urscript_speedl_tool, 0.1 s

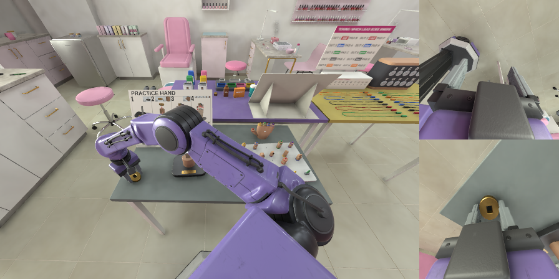R -344 574 341, 0 100 0, 55 0 83, 42. L -492 431 -191, 0 100 0, -75 0 66, 94. Head -42 45. Camera 589, 0 71 71, 100 0 0

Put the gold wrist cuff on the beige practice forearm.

speedl(in_tool([-0.027, 0.034, -0.122, 0.00, -0.01, -0.13]), a=5) # right
rq_move(167) # right
speedl(in_tool([0.000, 0.000, 0.000, 0.00, 0.00, 0.00]), a=5) # left
rq_move(0) # left
set_head([0.00, 0.00])
